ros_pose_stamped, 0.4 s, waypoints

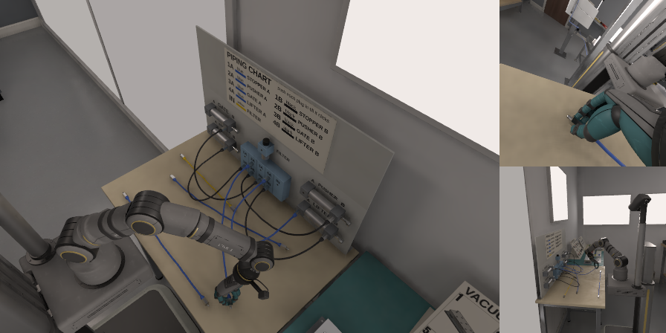R 301 -331 34, -2 -13 -99, -85 53 -5, 9, tips 12 28 105, 18 49 106, 4 50 105. Base. Camera 108 -642 1058, 43 50 -75, 76 -65 1
pose: {position: {x: 0.3013, y: -0.3312, z: 0.0345}, orientation: {x: 0.483, y: -0.873, z: 0.049, w: 0.041}}
gripper: {position: 0.0087}
thumb: {thumb_x: 0.0123, thumb_y: 0.0283, thumb_z: 0.1047}
index: {index_x: 0.0177, index_y: 0.0491, index_z: 0.1059}
middle: {middle_x: 0.0039, middle_y: 0.0501, middle_z: 0.1047}
base: {forward: 0.0000, left: 0.0000, turn_left: 0.000}

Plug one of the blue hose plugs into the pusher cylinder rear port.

pose: {position: {x: 0.3041, y: -0.3281, z: 0.0486}, orientation: {x: 0.483, y: -0.873, z: 0.049, w: 0.041}}
gripper: {position: 0.0000}
thumb: {thumb_x: 0.0163, thumb_y: 0.0533, thumb_z: 0.0937}
index: {index_x: 0.0167, index_y: 0.0316, index_z: 0.0979}
middle: {middle_x: 0.0039, middle_y: 0.0431, middle_z: 0.1017}
base: {forward: -0.0001, left: -0.0001, turn_left: 0.000}
